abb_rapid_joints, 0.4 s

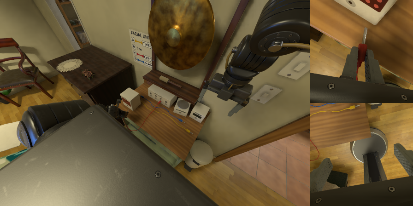R joints 119 0 -99 97 -77 28 -172, 457 9 467, 0 0 -100, 0 -100 0, 110. L joints -33 52 2 107 -23 -40 76, 332 533 55, 48 16 -86, 32 -95 0, 14. Torso joints 888. Base. Camera 110 46 798, 49 38 -78, 61 -79 0
T_ROB_R: MoveAbsJ [119.3,-0.3,-98.9,97.0,-77.2,28.0,-171.8], vmax, fine, tool0;
T_ROB_R: g_MoveTo 110.0;
T_ROB_L: MoveAbsJ [-32.8,51.6,2.3,106.9,-23.5,-40.3,76.3], vmax, fine, tool0;
T_ROB_L: g_MoveTo 13.9;
Set_torso [888.1];
Set_base [0.0,0.0,0.0];

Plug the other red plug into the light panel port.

T_ROB_R: MoveAbsJ [119.3,-0.3,-98.8,97.1,-77.2,28.0,-171.8], vmax, fine, tool0;
T_ROB_L: MoveAbsJ [-34.2,57.3,3.6,97.5,-25.2,-23.3,68.4], vmax, fine, tool0;
T_ROB_L: g_MoveTo 0.0;
